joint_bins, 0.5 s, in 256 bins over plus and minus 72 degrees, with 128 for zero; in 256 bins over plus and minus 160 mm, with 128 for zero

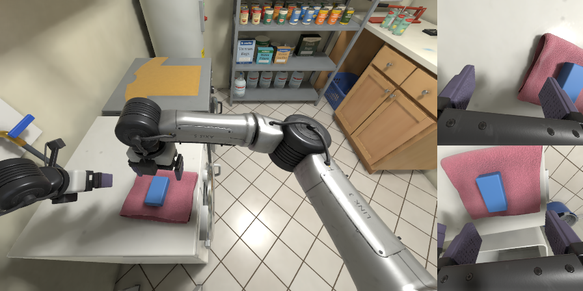R joints 89 4 -78 89 -90 98 101, 473 97 179, -3 7 -100, -29 -96 -5, 94. L joints 100 67 -103 119 -104 65 50, 507 314 124, 40 -12 -91, -11 -99 8, 94. Torso joints 360. Base. Head -12 53. Camera 233 -15 572, 59 -12 -80, -20 -98 0

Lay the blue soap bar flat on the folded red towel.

done
